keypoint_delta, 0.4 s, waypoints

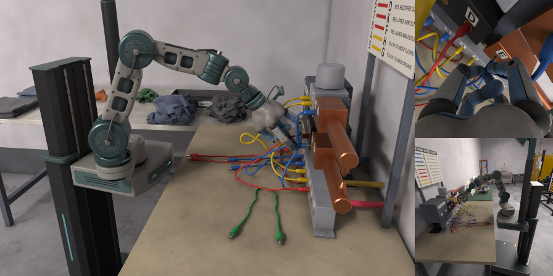R 246 431 994, 64 76 -8, -12 0 -99, 3, tips 0 -11 159, 22 0 155, 0 11 157, 23 0 98. Base. Camera 601, -1 38 93, 100 2 0

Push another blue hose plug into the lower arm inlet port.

R497501499498500497499500506t500505495i500500503m500488494r500500501 B500500500
